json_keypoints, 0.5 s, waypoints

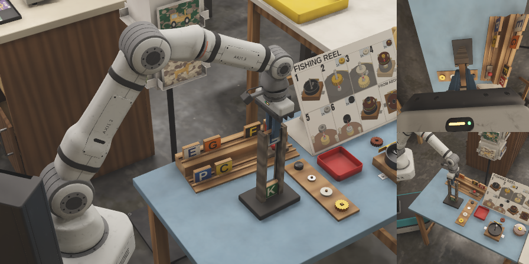R 462 -412 1042, -1 0 -100, 62 78 0, 12. Base. Camera -924 -716 2177, 73 27 -63, 33 -94 -3
{"arm": {"points": [462.9, -412.6, 1162.2, 452.3, -424.8, 1042.2, 472.1, -399.8, 1042.2]}, "base": [0.0, 0.0, 0.000]}

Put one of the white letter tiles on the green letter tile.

{"arm": {"points": [462.3, -412.4, 1113.1, 455.5, -420.2, 993.2, 467.9, -404.5, 993.1]}, "base": [-0.1, 0.0, 0.000]}
